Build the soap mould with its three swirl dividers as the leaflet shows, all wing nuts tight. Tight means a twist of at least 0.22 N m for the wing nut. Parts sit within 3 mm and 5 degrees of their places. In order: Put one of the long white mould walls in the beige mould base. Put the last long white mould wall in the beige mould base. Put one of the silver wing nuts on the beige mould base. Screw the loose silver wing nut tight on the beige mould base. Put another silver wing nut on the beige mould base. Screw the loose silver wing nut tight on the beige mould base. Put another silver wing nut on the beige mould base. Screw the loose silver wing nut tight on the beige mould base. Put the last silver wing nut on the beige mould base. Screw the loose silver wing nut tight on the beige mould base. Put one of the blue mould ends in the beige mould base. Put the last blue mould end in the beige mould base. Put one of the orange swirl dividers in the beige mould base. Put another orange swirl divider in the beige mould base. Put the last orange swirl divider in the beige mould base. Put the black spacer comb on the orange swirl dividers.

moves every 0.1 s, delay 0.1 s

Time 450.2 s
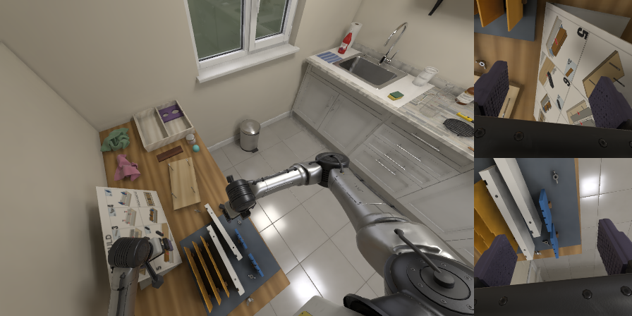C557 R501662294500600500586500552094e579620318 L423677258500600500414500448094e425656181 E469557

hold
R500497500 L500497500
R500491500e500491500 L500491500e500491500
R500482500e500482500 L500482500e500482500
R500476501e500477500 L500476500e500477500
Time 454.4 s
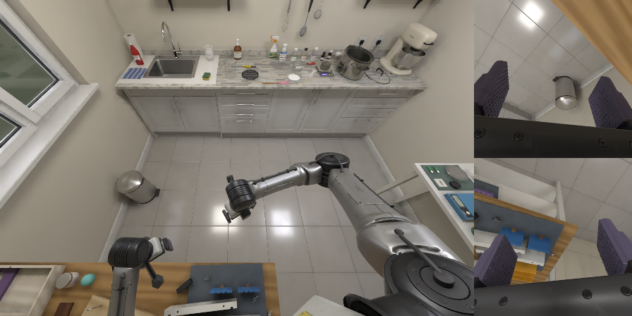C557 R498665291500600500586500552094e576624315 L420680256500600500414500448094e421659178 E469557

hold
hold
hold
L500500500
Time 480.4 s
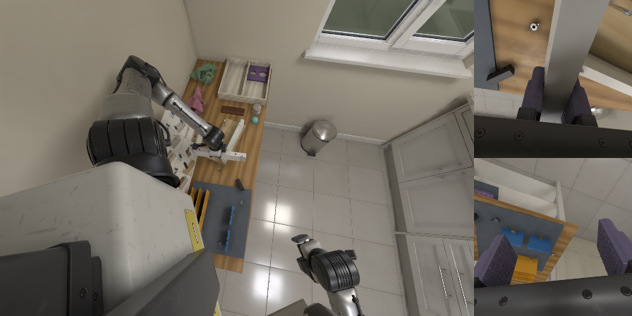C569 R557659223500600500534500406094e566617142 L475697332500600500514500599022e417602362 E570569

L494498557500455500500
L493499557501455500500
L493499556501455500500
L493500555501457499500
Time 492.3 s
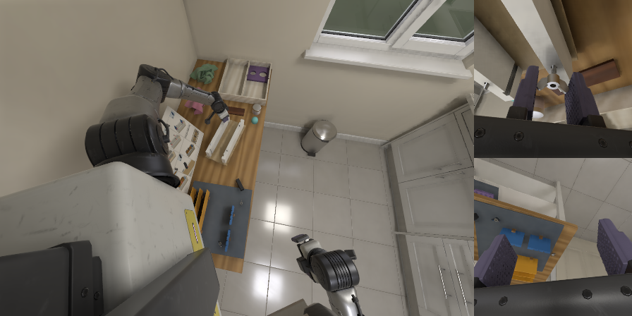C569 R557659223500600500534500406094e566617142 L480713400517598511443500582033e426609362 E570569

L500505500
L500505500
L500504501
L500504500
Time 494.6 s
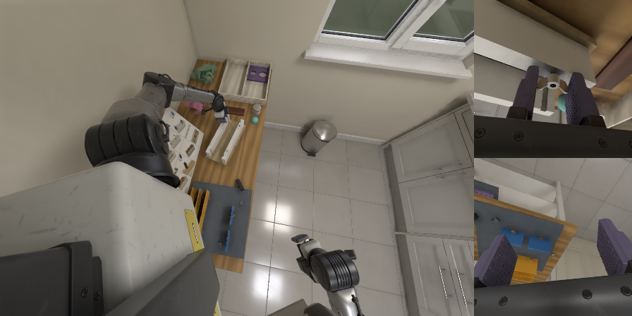C569 R557659223500600500534500406094e566617142 L480716400520598497513500599033e428614360 E570569

hold
hold
L500500500500499501500
L500500499501497507500
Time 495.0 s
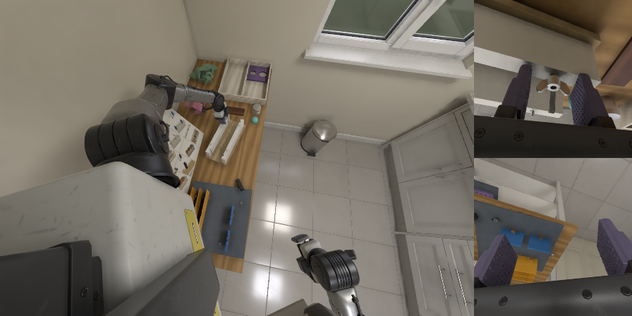C569 R557659223500600500534500406094e566617142 L480716400520598495523500597047e429615360 E570569

L502501498502494513500
L513501498503492514500
L522501500503492511500
L518500505502492506500
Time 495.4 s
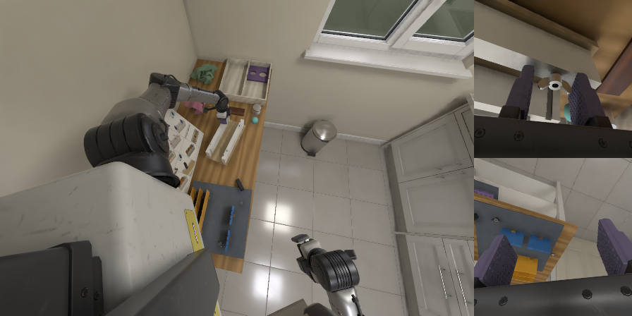C569 R557659223500600500534500406094e566617142 L482717400506600498516501599042e434615361 E570569

L505500509500492502500
L486500508500492501500
L475501503500492500500
L468500500500492500500
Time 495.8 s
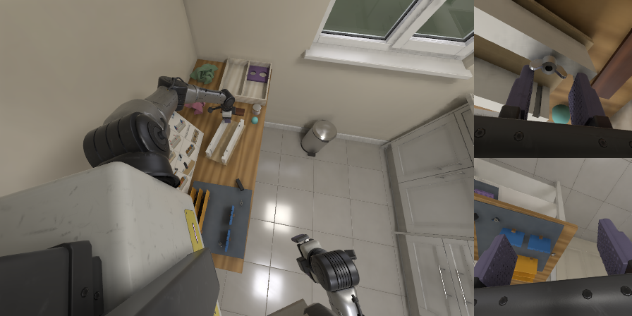C569 R557659223500600500534500406094e566617142 L485717402500600500504500600042e438618360 E570569

L467500501500492500500
L477500506500492500500
L487500512500492500500
L494500515500492500500
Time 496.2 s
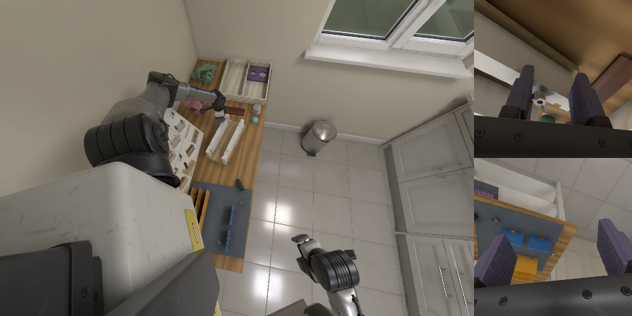C569 R557659223500600500534500406094e566617142 L473717403500600500493500600042e431614361 E570569

L500500516500492500500
L512500514500491500500
L524499510500491500500
L529499507500492500500
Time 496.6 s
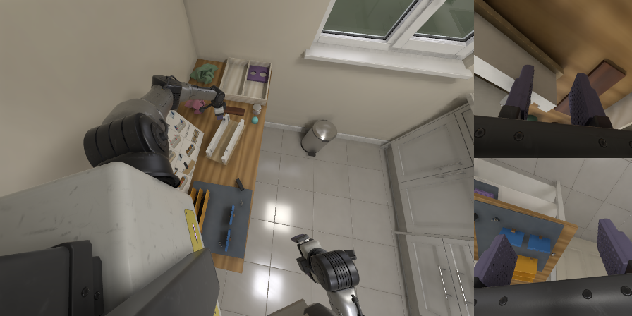C569 R557659223500600500534500406094e566617142 L472717408500600500482500598043e436617360 E570569

L530500506501492500500
L521501499501492500500
L512501491500492500500
L506500485500492500500
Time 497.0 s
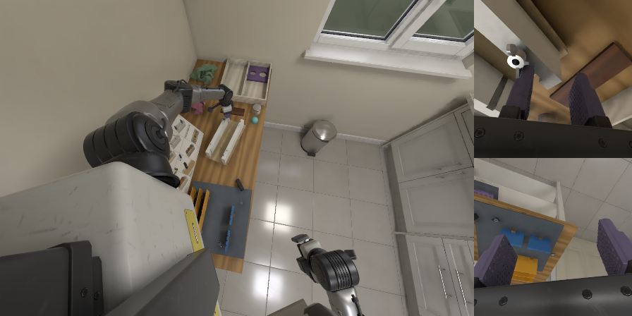C569 R557659223500600500534500406094e566617142 L483717411500600500468500595042e444621359 E570569

L502500482500492500500e486492504
L489501482500492500500
L476501484500491500500
L470501484499491500500
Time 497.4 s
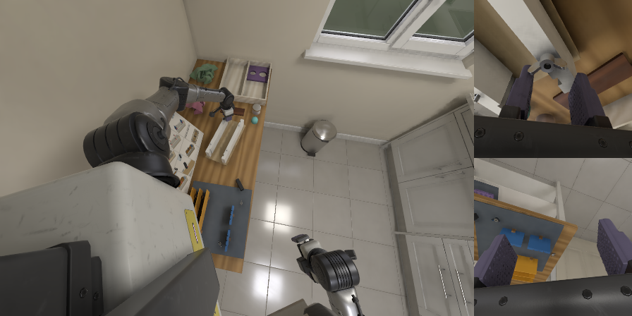C569 R557659223500600500534500406094e566617142 L483717405500600501457499590042e439618360 E570569

L470500485499492500500
L477499495500493499500
L483500505500492500500
L488500512500492500500
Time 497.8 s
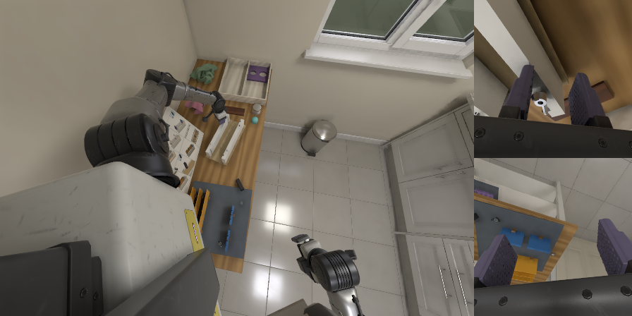C569 R557659223500600500534500406094e566617142 L472717399500600500447500585043e429612361 E570569

L493500515500492500500
L504500518500492500500
L516500520500492500500
L523500520500492500500
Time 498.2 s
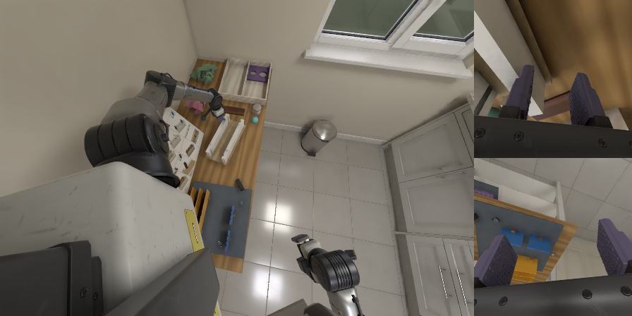C569 R557659223500600500534500406094e566617142 L469717404500600500438500579043e431614361 E570569

L523499519500491500500
L519500508500491500500
L515500497501492500500
L512500489501492500500
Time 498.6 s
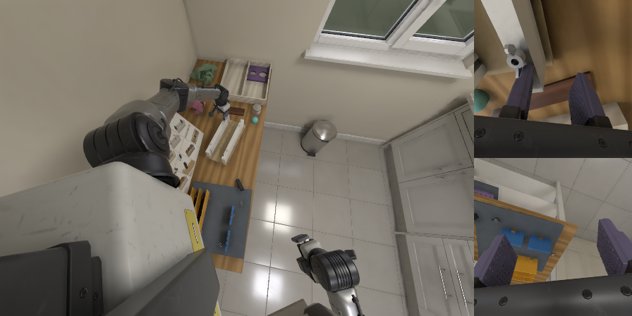C569 R557659223500600500534500406094e566617142 L477717412500600499429501570042e441620360 E570569

L509500484500492500500
L499501479500492500500
L487501475500492500500
L481501473499492500500
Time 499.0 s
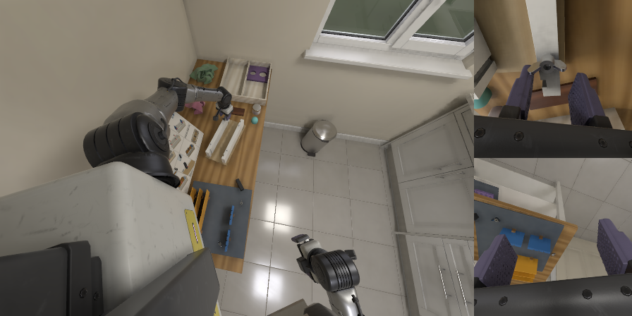C569 R557659223500600500534500406094e566617142 L481717406500600500420500560042e438618360 E570569

L481501473499492500500
L482500484500492500500e484486504
L483500496500492500500
L484500505500492500500
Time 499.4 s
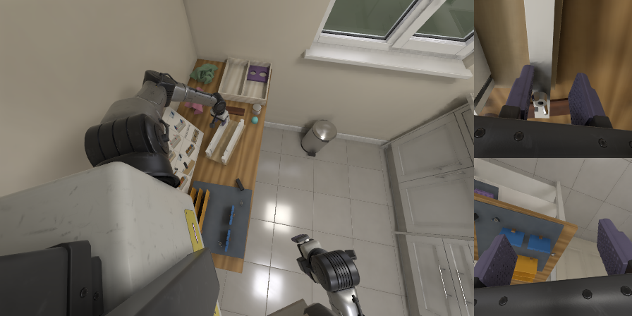C569 R557659223500600500534500406094e566617142 L473717396500600500414500550043e428612361 E570569

L486500511499492500500
L494500519500492500500
L504500525500492500500
L510499528500492500500
